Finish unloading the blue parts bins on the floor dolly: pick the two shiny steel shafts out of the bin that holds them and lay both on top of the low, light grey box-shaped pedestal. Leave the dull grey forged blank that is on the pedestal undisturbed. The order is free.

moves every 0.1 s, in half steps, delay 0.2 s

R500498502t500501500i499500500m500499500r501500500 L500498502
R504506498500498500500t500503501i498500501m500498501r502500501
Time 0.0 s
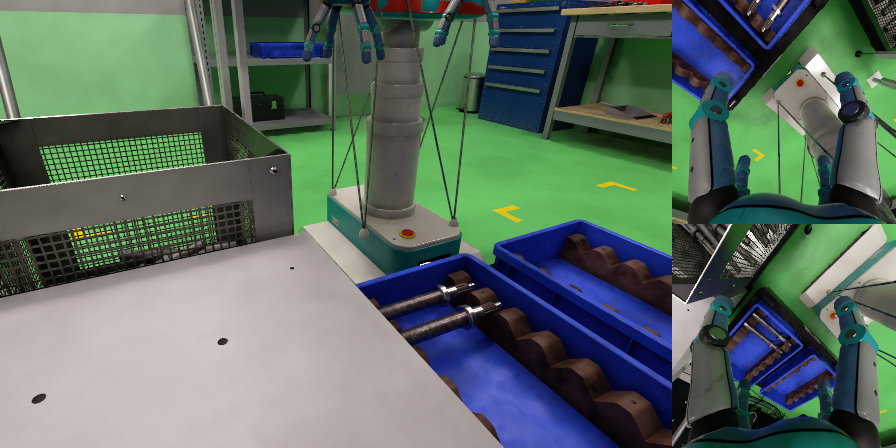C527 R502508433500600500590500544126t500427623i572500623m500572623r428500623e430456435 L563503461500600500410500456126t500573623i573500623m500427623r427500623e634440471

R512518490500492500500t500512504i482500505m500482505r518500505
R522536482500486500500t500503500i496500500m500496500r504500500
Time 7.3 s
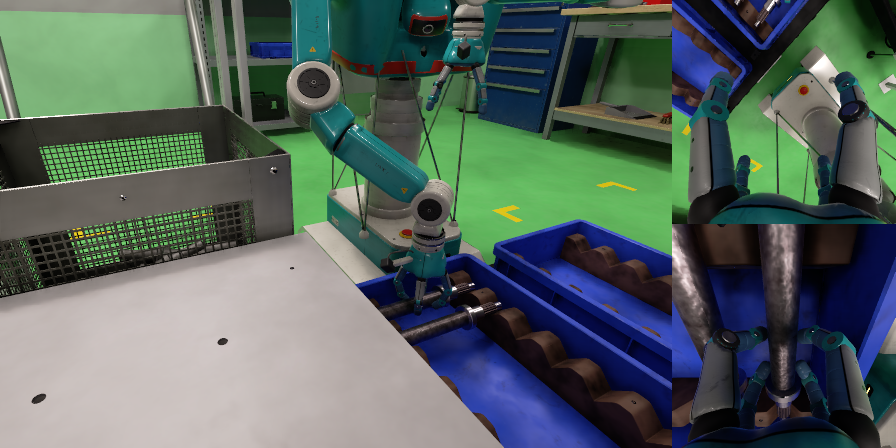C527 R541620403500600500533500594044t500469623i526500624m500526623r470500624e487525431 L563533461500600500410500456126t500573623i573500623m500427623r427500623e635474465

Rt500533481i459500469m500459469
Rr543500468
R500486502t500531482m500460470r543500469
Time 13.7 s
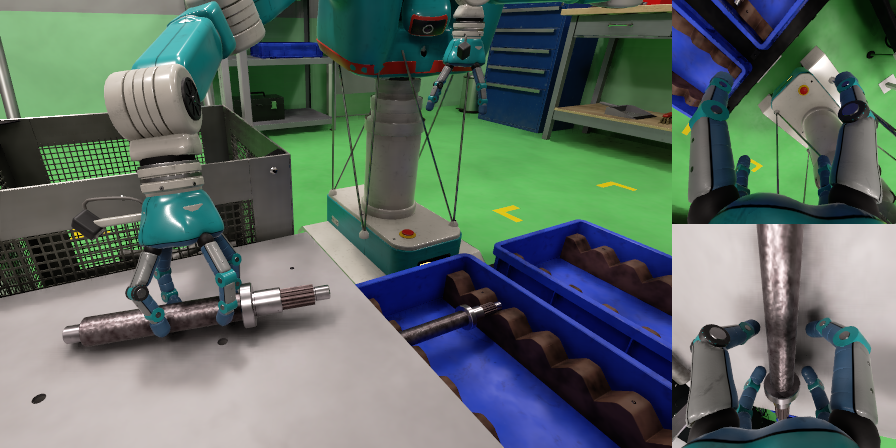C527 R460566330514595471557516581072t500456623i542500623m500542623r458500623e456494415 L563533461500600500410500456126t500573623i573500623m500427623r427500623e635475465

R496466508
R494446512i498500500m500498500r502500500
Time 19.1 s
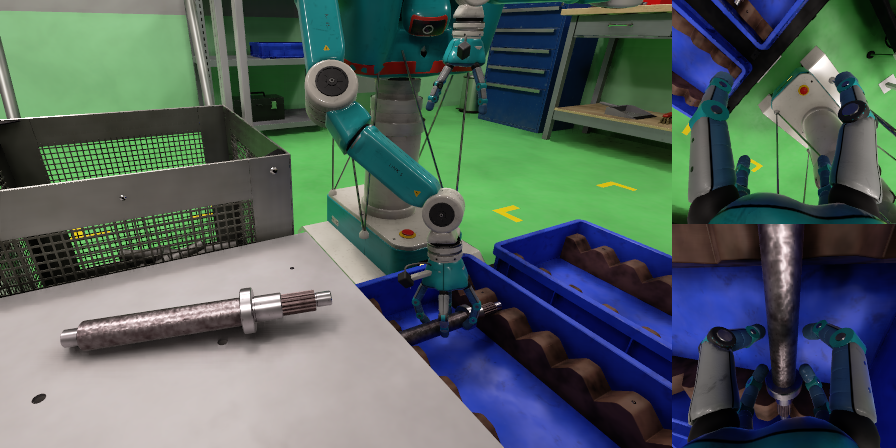C527 R550619387510597480534516593054t500466623i534500623m500534623r466500623e495525430 L563533461500600500410500456126t500573623i573500623m500427623r427500623e635475465

Rt500504500i495500500m500495500r505500500
Rt500499500i495500500m500495500r505500500
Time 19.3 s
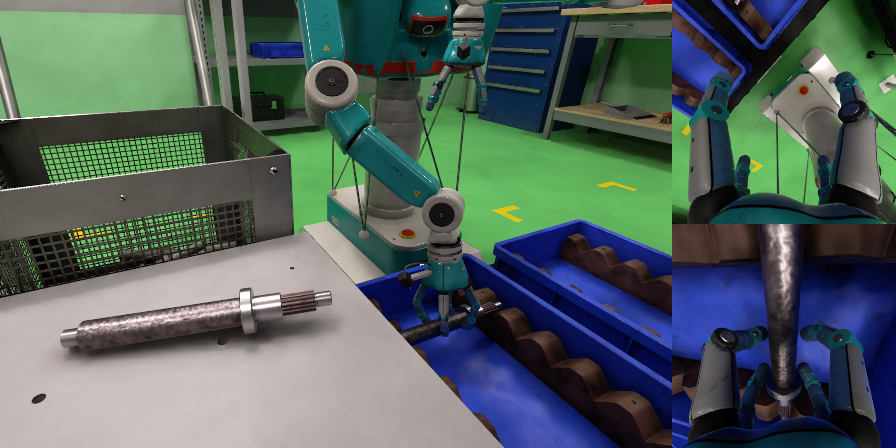C527 R550619387510597480534516593048t500469623i531500623m500531623r468500623e495525430 L563533461500600500410500456126t500573623i573500623m500427623r427500623e635475465

Ri495500500m500499500r502500500
Rt500507498i492500497m500491497r509500497
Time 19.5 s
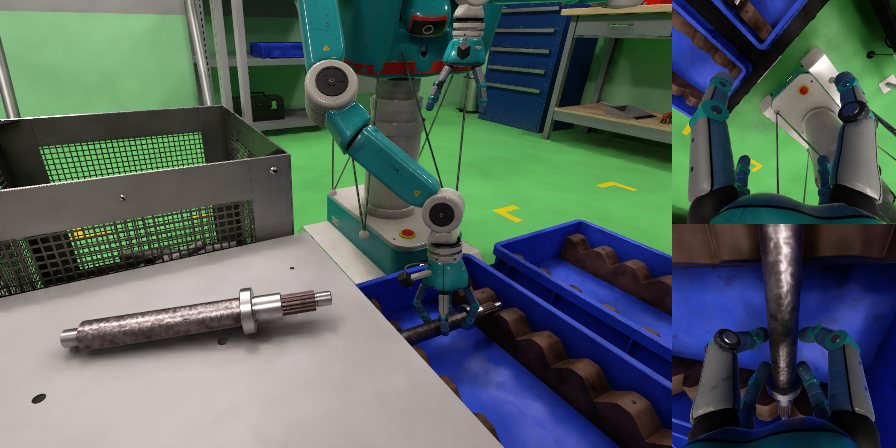C527 R550619387510597480534516593045t500469623i528500623m500528623r471500623e495525430 L563533461500600500410500456126t500573623i573500623m500427623r427500623e635475465

Rt500521492i474500487m500473487r528500487
Rt500532483i461500473m500460473r541500473
Rt500532481i459500469m500458469r543500468
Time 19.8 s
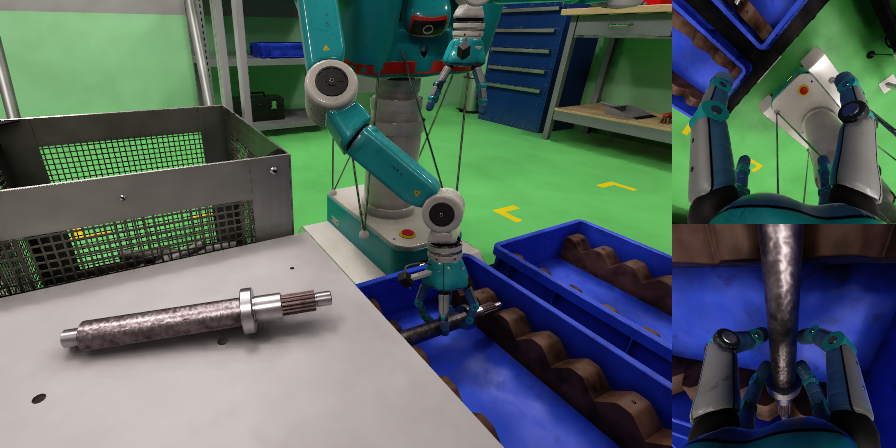C527 R550619387510597480534516593041t500472623i526500622m500526623r473500623e495525430 L563533461500600500410500456126t500573623i573500623m500427623r427500623e635475465

R500494500r542500469
R500486500i460500470
R500472500
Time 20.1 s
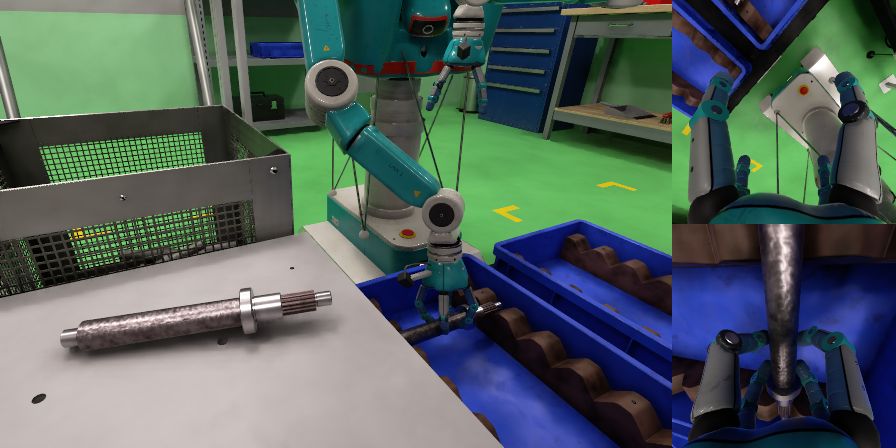C527 R550620387510597479534516593038t500474622i524500622m500525622r474500622e495525430 L563533461500600500410500456126t500573623i573500623m500427623r427500623e635475465

R500450500500500500500
R504428494
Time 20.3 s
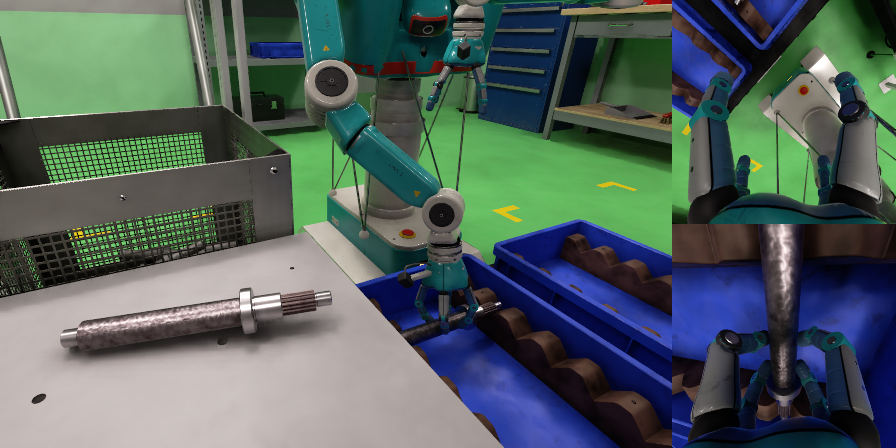C527 R549619388509598480534516593038t500474622i524500622m500525622r474500622e494525430 L563533461500600500410500456126t500573623i573500623m500427623r427500623e635475465

R506406494
R508398492
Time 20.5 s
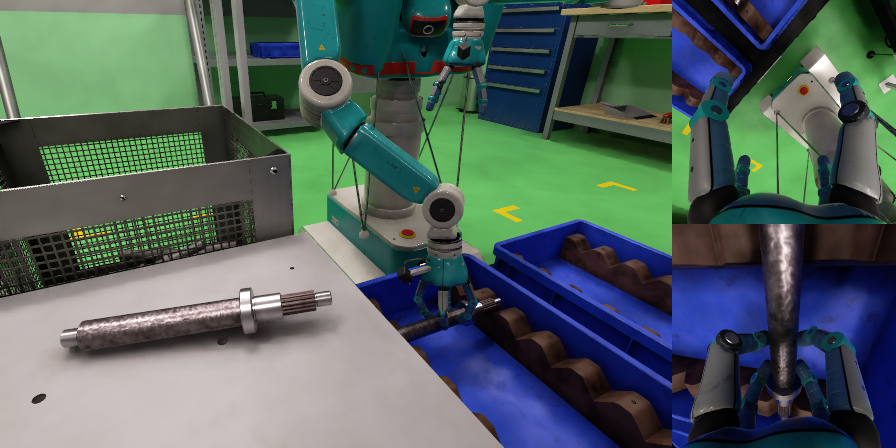C527 R549614388509598480534516593038t500474622i525500622m500525622r474500622e489523428 L563533461500600500410500456126t500573623i573500623m500427623r427500623e635474465

R508416490
R506438492
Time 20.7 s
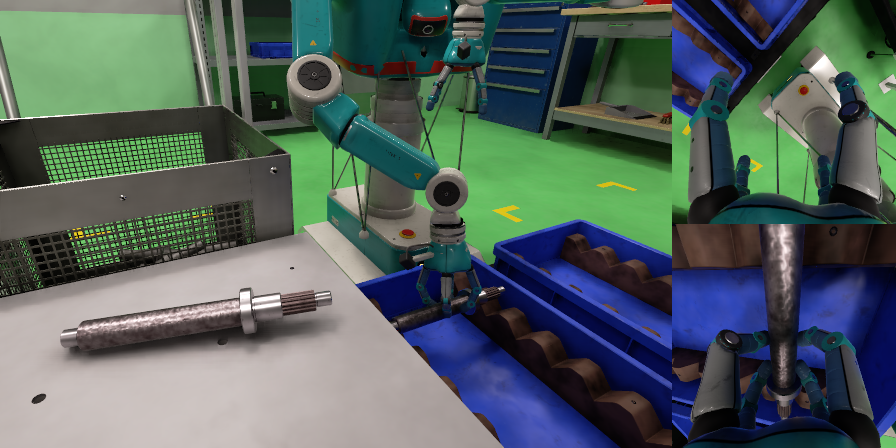C527 R550605387509598480534516593038t500474622i525500622m500525622r474500622e485520425 L563533461500600500410500456126t500573623i573500623m500427623r427500623e635474465

R502462496
hold
